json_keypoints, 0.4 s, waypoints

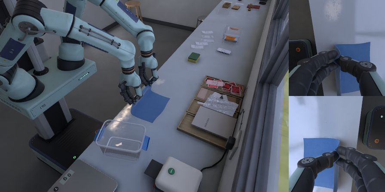R 592 72 83, 9 -1 -100, -100 2 -9, 0, tips 0 -6 177, 15 8 178, -15 7 178. L 593 243 84, 9 0 -100, 100 -1 9, 0, tips 0 6 177, 15 -7 178, -15 -7 178. Camera 1009 -528 773, -37 64 -67, 87 50 0
{"right": {"points": [581.0, 73.0, 202.9, 601.9, 72.2, 84.3, 582.0, 72.6, 82.5], "thumb": [0.0, -5.9, 176.9], "index": [15.2, 7.7, 178.3], "middle": [-15.2, 7.3, 178.5]}, "left": {"points": [581.9, 242.5, 203.9, 602.9, 242.6, 85.3, 583.0, 242.7, 83.5], "thumb": [0.0, 6.3, 177.2], "index": [15.2, -6.7, 178.4], "middle": [-15.2, -7.3, 178.3]}}

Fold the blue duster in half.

{"right": {"points": [612.5, 72.5, 213.4, 620.1, 72.2, 93.2, 600.1, 72.7, 93.6], "thumb": [0.0, 9.5, 169.2], "index": [15.2, -4.1, 173.3], "middle": [-15.2, -4.4, 173.2]}, "left": {"points": [612.8, 243.5, 213.9, 620.5, 243.9, 93.7, 600.5, 244.0, 94.1], "thumb": [0.0, -9.9, 168.9], "index": [15.2, 5.3, 173.3], "middle": [-15.2, 4.8, 173.0]}}
